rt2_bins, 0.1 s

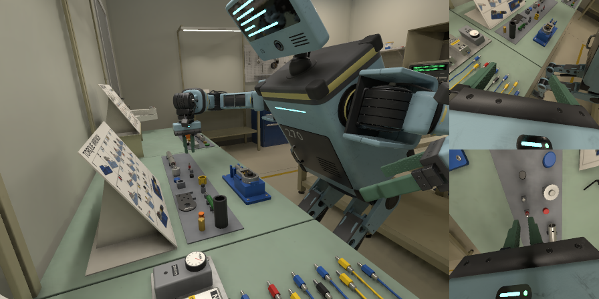R 470 -296 93, 0 0 -100, 100 -2 0, 18. L 274 406 195, 34 -75 -57, -91 -41 0, 110. Base. Camera 631 651 368, -31 -91 -28, -94 34 -6

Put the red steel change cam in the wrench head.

0 129 126 121 128 127 129 207 128 128 128 128 128 128 0 128 128 128
